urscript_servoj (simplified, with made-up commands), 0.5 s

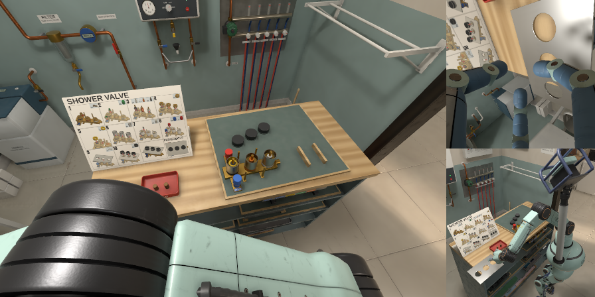R joints -74 42 91 -64 62 -13, 309 507 122, 71 -13 -70, -40 74 -54, 35, tips 0 -26 147, 22 13 146, -22 13 146. Torso joints 285. Base. Head -17 52. Camera 44 187 669, 59 -18 -78, -30 -96 0
servoj([-1.2991, 0.7370, 1.5807, -1.1255, 1.0769, -0.2252])
rq_move(192)
set_thumb([0.000, -0.026, 0.147])
set_index([0.022, 0.013, 0.146])
set_middle([-0.022, 0.013, 0.146])
set_torso([0.285])
set_base([0.000, 0.000, 0.0000])
set_head([-0.2995, 0.9013])

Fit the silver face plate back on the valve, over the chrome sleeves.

servoj([-1.4620, 1.1788, 1.3620, -1.4515, 1.4817, -0.4218])
set_middle([-0.022, 0.013, 0.147])
set_base([0.000, 0.000, -0.0001])
